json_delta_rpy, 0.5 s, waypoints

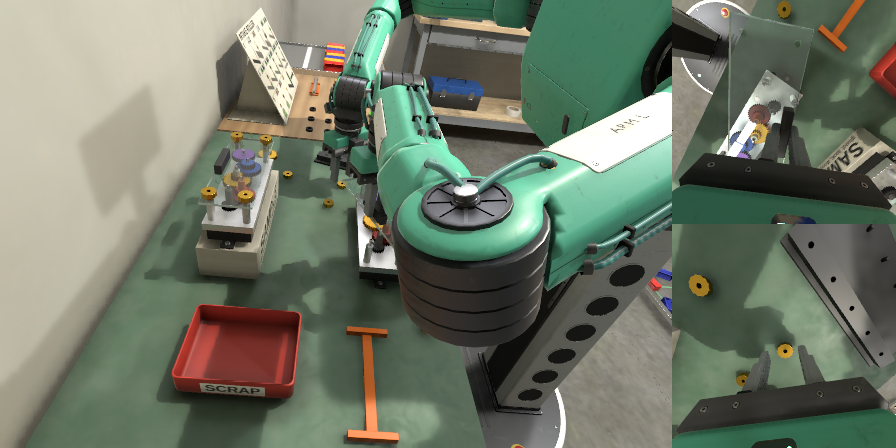R 468 -203 41, 0 0 -100, -75 -67 0, 41. L 417 79 143, 0 0 -100, 91 42 0, 13. Base. Camera 519 657 552, -5 -79 -62, -99 -2 10

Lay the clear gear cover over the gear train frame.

{"right": {"position": {"x": 0.0, "y": 0.3, "z": 0.7}}, "left": {"position": {"x": 4.8, "y": -57.5, "z": 0.0}, "rotation": {"roll": -0.1, "pitch": -0.2, "yaw": -17.7}, "grip": 0.00}}
